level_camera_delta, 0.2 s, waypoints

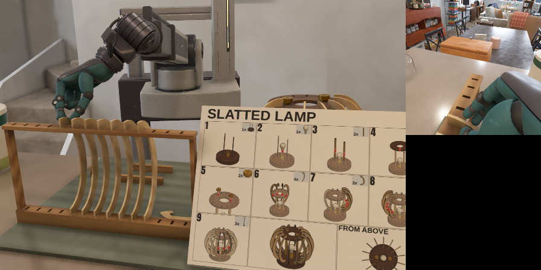R -286 243 914, -14 83 -54, -97 0 24, 10, tips 15 35 122, 23 60 122, 6 60 123, -8 31 78, -18 32 70. Base. Camera 1412, -1 30 95, 100 3 0

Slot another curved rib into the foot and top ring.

R500503497500500500501t500500500i500500500m500500500r500500500l500500500
